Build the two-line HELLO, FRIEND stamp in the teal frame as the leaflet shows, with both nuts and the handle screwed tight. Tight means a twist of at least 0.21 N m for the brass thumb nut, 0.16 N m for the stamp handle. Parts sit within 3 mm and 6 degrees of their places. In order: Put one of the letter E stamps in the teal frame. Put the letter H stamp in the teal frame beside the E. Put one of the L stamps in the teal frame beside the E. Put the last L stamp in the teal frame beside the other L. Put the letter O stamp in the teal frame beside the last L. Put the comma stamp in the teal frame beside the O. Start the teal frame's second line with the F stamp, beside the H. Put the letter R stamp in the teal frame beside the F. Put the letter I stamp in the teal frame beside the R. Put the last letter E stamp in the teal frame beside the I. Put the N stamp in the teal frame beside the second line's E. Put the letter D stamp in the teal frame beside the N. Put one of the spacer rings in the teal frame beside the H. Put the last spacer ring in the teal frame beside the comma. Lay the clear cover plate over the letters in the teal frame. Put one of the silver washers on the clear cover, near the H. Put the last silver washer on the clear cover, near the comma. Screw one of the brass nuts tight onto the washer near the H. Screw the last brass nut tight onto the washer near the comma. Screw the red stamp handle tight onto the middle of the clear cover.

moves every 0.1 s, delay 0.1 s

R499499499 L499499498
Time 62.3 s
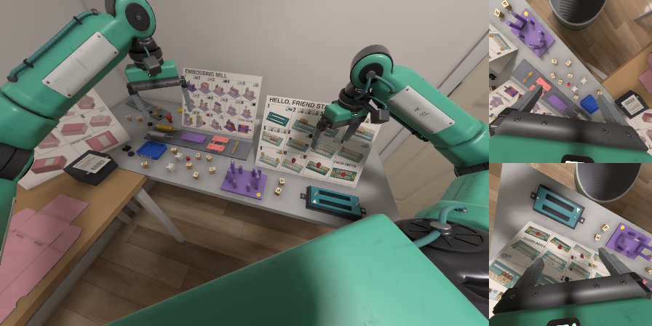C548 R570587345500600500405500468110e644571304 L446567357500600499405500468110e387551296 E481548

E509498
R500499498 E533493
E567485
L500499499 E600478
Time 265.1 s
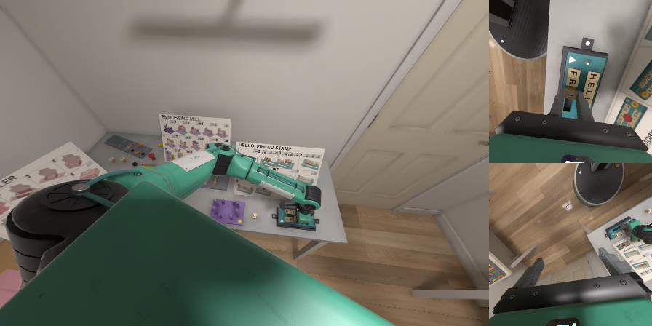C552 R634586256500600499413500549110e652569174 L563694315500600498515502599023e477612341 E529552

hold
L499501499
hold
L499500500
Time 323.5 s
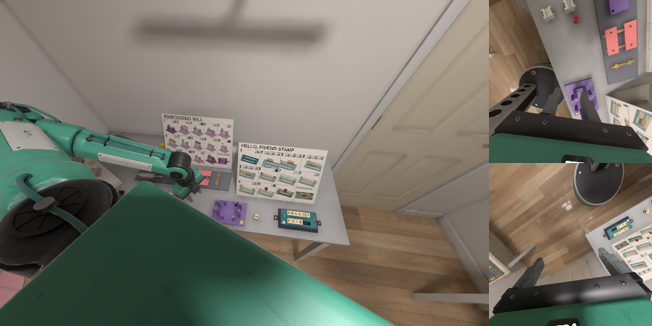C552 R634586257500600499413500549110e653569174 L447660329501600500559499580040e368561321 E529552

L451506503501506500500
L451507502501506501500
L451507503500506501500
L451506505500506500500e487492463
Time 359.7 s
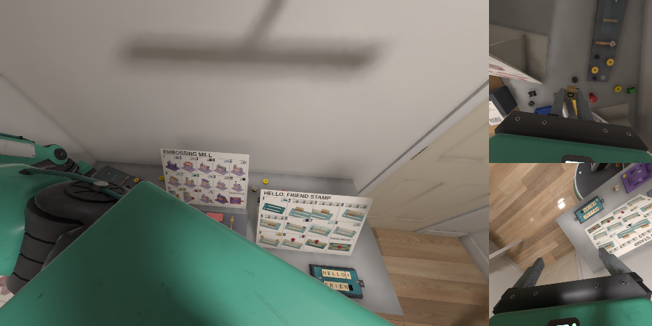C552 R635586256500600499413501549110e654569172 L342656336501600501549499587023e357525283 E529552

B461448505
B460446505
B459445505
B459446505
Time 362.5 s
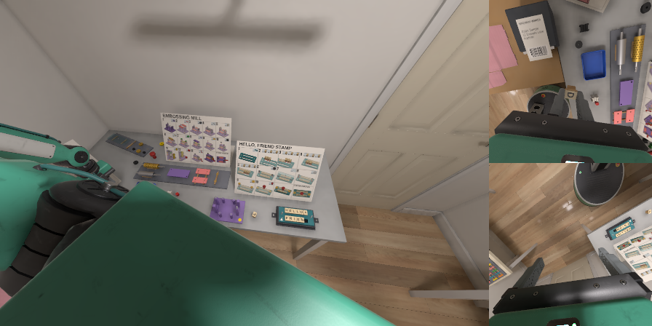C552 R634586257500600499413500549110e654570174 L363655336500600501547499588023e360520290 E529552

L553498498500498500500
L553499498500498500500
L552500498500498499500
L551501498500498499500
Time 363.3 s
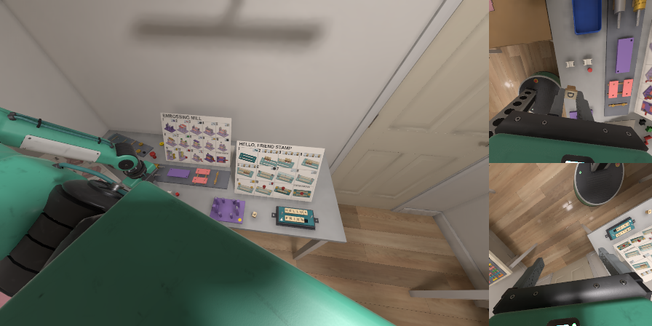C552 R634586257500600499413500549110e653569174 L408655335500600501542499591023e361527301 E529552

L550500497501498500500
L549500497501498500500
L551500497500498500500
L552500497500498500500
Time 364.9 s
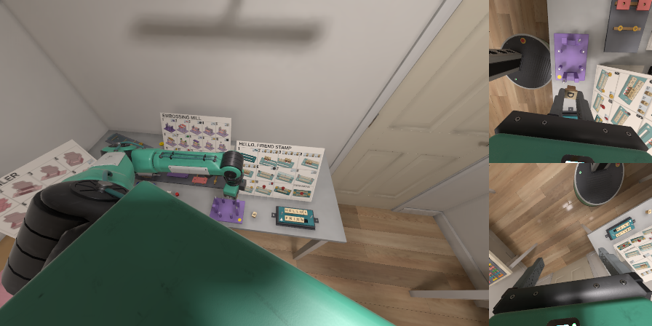C552 R634586256500600499413500549110e653569174 L495660329500600501528499596023e402607335 E529552

L548507492500497500500
L549508492
L548508492500498499500
L547507492500497499500
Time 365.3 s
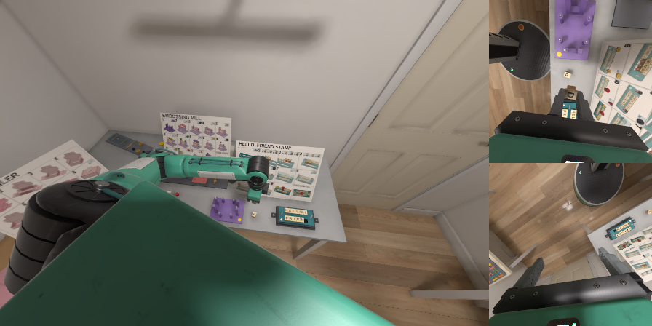C552 R634586256500600499413500549110e653569174 L516663326500600501524499597023e424618338 E529552

L548507491500497499500
L549509490500498500500
L549510489501498500500
L548510488501498499500
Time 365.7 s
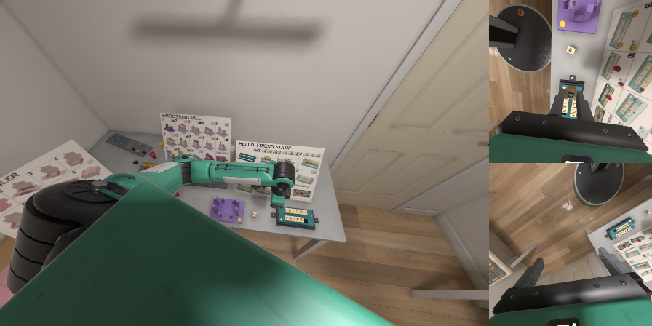C552 R634586256500600499413500549110e653569174 L537667322500600501521500598023e446624336 E529552

L547510489500498499500
L546511491500498499500
L547511491500498499500
L545511491500498499500
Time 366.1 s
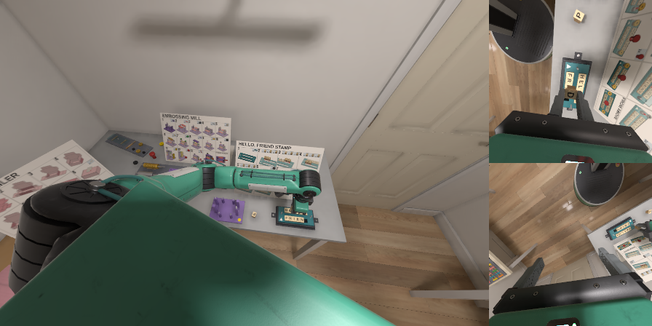C552 R634586256500600499413500549110e653569174 L558672318500600501518499598023e466627332 E529552

L537513493500498499500
L526516496
L513516498501499499500
L503515500
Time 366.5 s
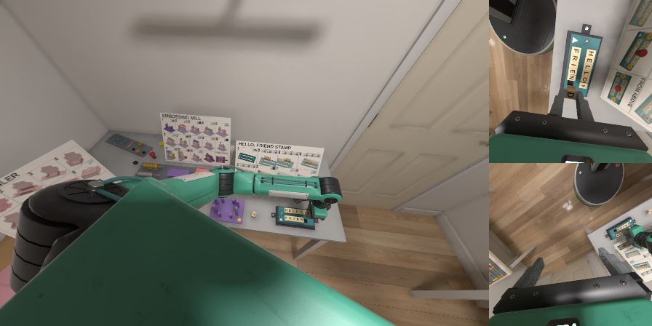C552 R633586256500600499413500549110e652569174 L574678315500600501515499599023e481627326 E529552

L499513500
L498511500e502499499
L499509500
L499507501
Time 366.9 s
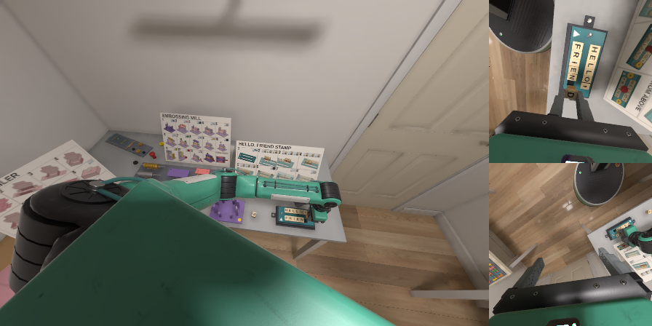C552 R633586256500600499413500549110e653569174 L576684314500600501515499599023e482628324 E529552

L498506499
L498504500
hold
L499499500
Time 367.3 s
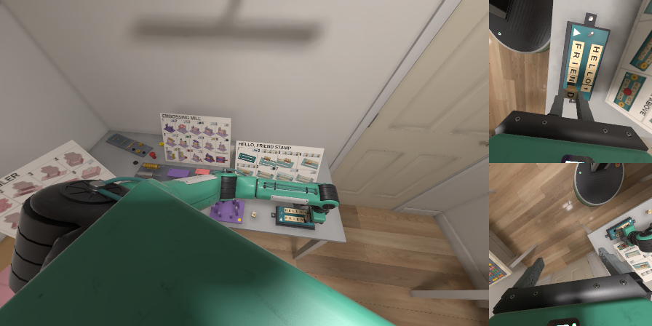C552 R634586256500600499413500549110e652569174 L575687315501600501515499599023e482629324 E529552

hold
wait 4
L497499500
hold
hold
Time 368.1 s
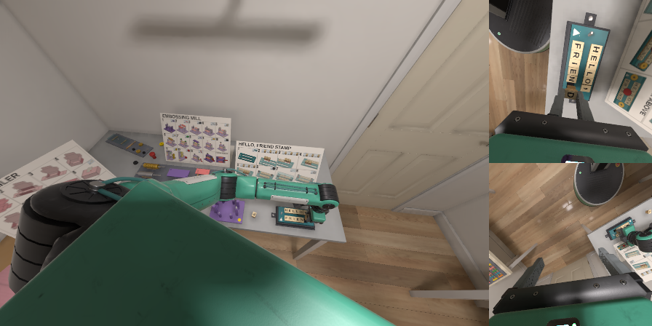C552 R633586256500600499413500549110e652569174 L575687315501600501515499599023e482629324 E529552

hold
L500501500499500500500
L500502500
L500504499498500500500
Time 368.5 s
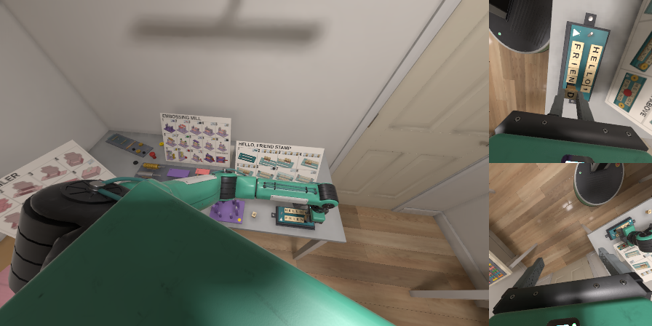C552 R634586256500600499413500549110e652569174 L575688315500600500515499599023e482629323 E529552

L501506499
L500507499499500500500
L499506499
L499504499
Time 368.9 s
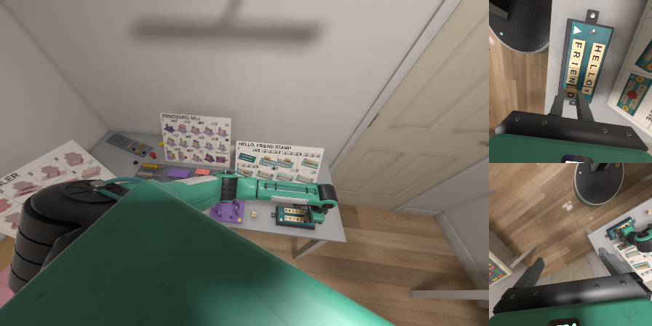C552 R633586256500600499413500549110e652569174 L576691315500600499515501599023e482629322 E529552

L499502499
hold
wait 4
L499500500
L500501500
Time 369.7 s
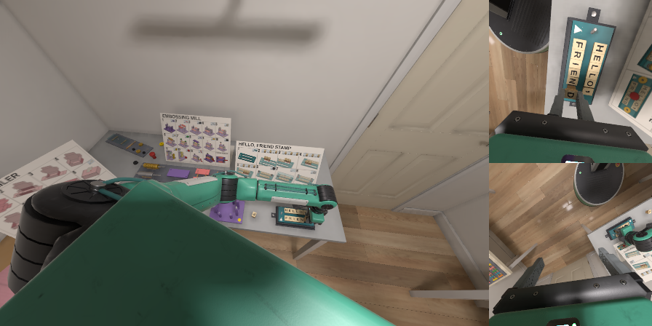C552 R634586256500600499413500549110e652569174 L576692315500600499515501599023e483629322 E529552

L500503500
L500504499
L499504499
L499502499
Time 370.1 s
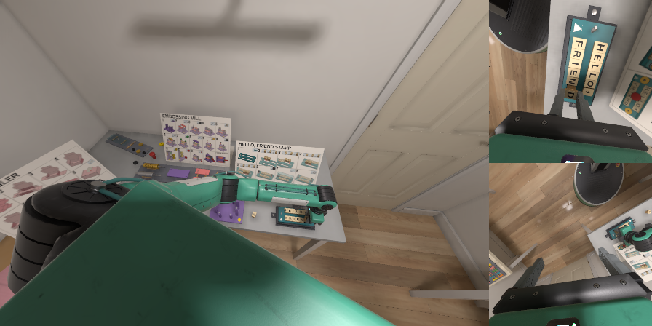C552 R633586256500600499413500549110e652569174 L576693315500600499515501599023e483630321 E529552

L499502500
hold
L499500500
hold
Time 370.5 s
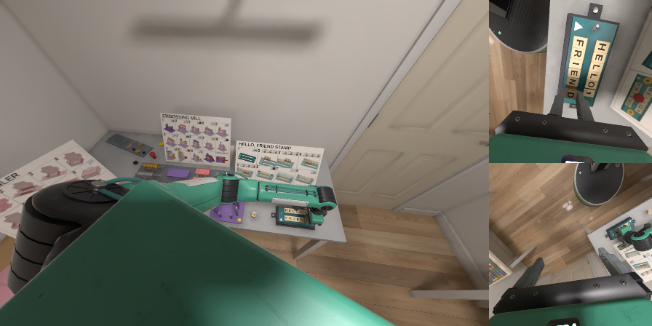C552 R633586256500600499413500549110e652569174 L577695315500600499515501599023e483630321 E529552

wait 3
L498499500
hold
L497499499499500500500
L497499499
L497500500
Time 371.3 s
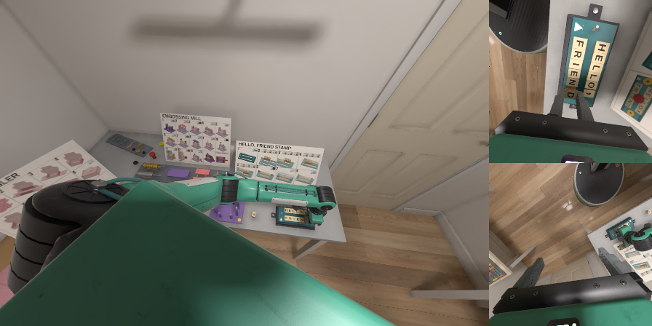C552 R633586256500600499413500549110e652569174 L576694315500600498515502599023e483630321 E529552

L498501500
L498501499
L499501499
hold
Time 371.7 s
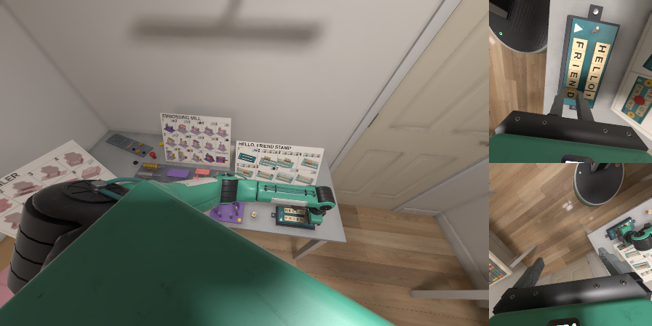C552 R633586256500600499413500549110e652569174 L576695315500600498515502599023e483630321 E529552

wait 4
L499500499
L499501499
L499502499
L499502499
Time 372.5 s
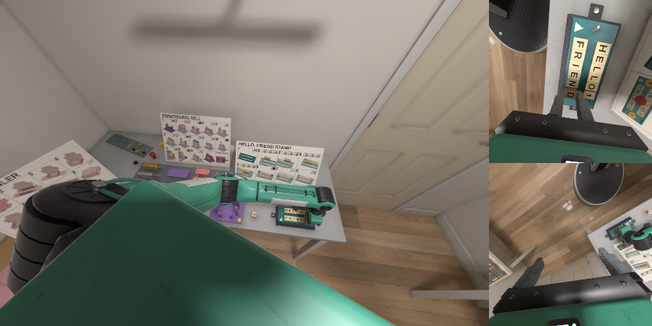C552 R634586256500600499413500549110e652569174 L576696315500600498515502599023e483630321 E529552

L499503500
L499504500
L499503500
L499502500
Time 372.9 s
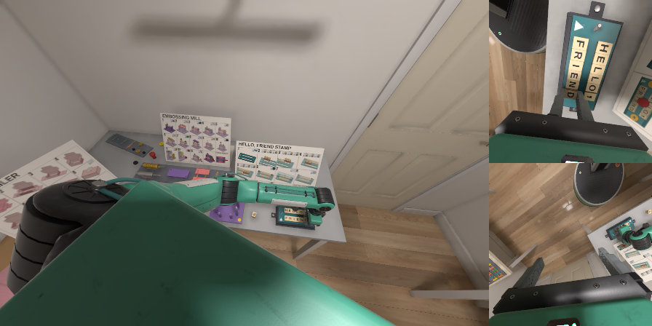C552 R633586256500600499413500549110e652569174 L576698315500600498515502599023e483631320 E529552

L498502500
hold
L499500500
hold
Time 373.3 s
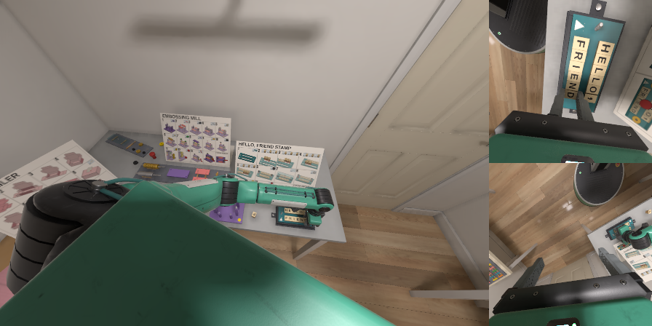C552 R633586256500600499413500549110e652569174 L576699315500600498515502599023e483631320 E529552

L499499500
hold
hold
L498499499500500500515
L499499499500500500506
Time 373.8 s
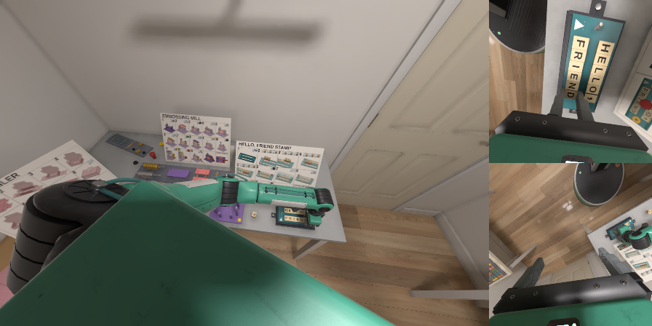C552 R633586256500600499413500549110e652569174 L576699315500600498515502599023e483631320 E529552

L499499500
hold
hold
hold
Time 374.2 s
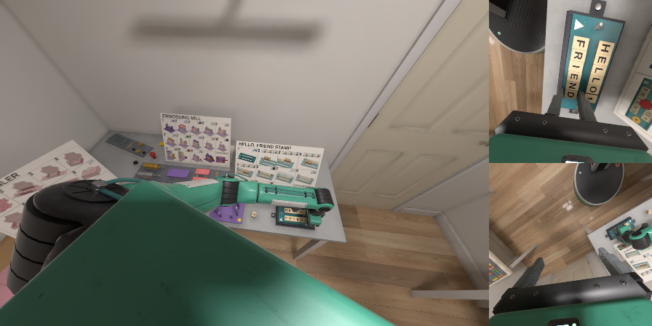C552 R634586256500600499413500549110e652569174 L576699315500600498515502599029e483631320 E529552

L499491499501500500500
L499481499
L497470501502500499500
L490464502
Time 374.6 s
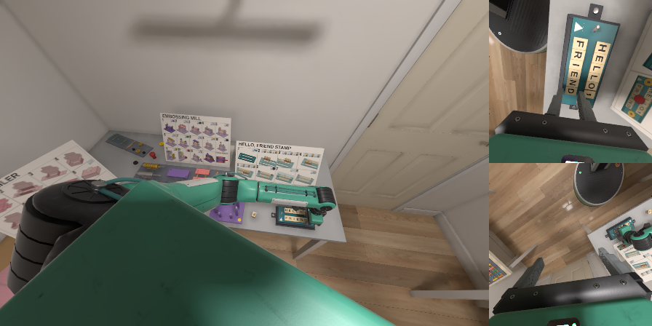C552 R633586256500600499413500549110e652569174 L576694315500600499515501599029e483630321 E529552

L476466505501499500500
L462472508501499500504
L453477509
L449480508500499501497e456496517
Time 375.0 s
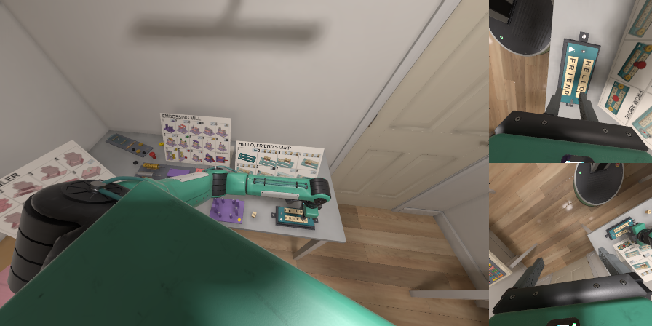C552 R633586256500600499413500549110e652569174 L562679318501600501514498599033e469629329 E529552

L449482508
L451483508
L451483507499499500500
L451482507
